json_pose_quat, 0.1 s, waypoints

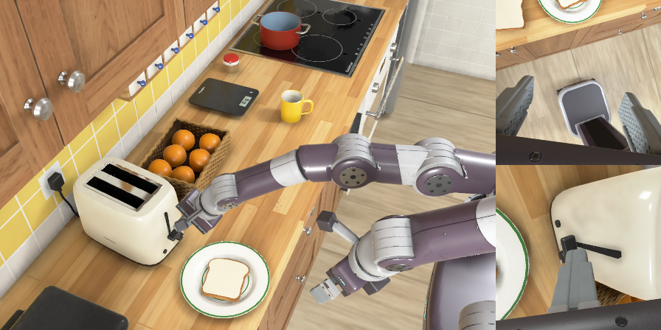R 738 0 145, 61 1 -79, 79 -9 61, 0. L 314 144 366, 32 -26 -91, -46 -88 8, 94. Camera 252 677 1134, 29 -66 -69, -92 -40 -1
{"right": {"position": [0.738, 0.000, 0.145], "rotation": [0.213, 0.700, 0.638, 0.241], "gripper": 0.000}, "left": {"position": [0.314, 0.144, 0.366], "rotation": [0.089, 0.952, -0.224, 0.191], "gripper": 0.094}}

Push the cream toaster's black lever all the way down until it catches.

{"right": {"position": [0.693, 0.004, 0.194], "rotation": [0.167, 0.719, 0.648, 0.188], "gripper": 0.033}, "left": {"position": [0.313, 0.144, 0.366], "rotation": [0.089, 0.951, -0.224, 0.191]}}
